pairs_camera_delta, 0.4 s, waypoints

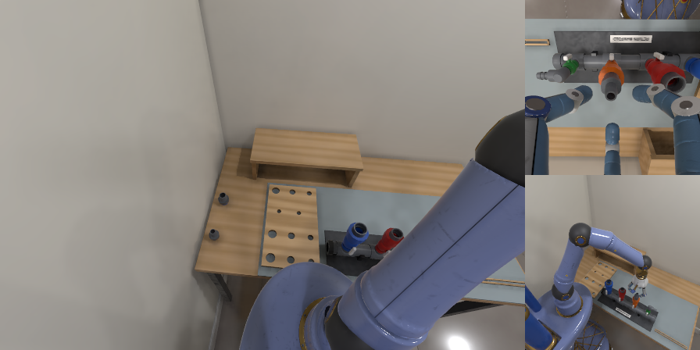R 504 140 617, 0 62 79, -81 -46 36, 52, tips 0 -34 147, 30 17 146, -30 17 147. Base. Camera 842, 0 -62 -79

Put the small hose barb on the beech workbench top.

position x=+1 y=+35 z=+47 rotation rx=+0.1 ry=+0.4 rz=-0.3 grip=-1 thumb thumb_x=+0 thumb_y=+0 thumb_z=+0 index index_x=+0 index_y=+0 index_z=+0 middle middle_x=+0 middle_y=+0 middle_z=+0 | base forward=+0 left=+0 turn_left=+0.0
